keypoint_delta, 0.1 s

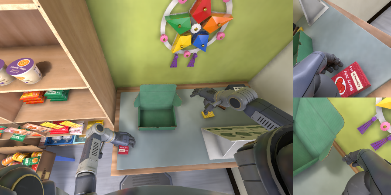R 276 594 341, 0 100 0, -40 0 92, 96, tips 15 -12 123, 21 105 124, 4 106 125, -13 107 121, -28 105 102. L -136 824 179, 0 100 -1, -100 0 3, 81, tips 15 1 124, 21 -95 125, 4 -96 125, -12 -96 122, -28 -95 107. Base. Head -6 57. Camera 1689, 0 84 54, 100 0 0

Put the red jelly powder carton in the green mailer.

R500500500t500500501i499501500m500500500r500500500l500500500 L500500500507499500492499500t500496500i500504500m500504500r500505500l500503501 B500500500
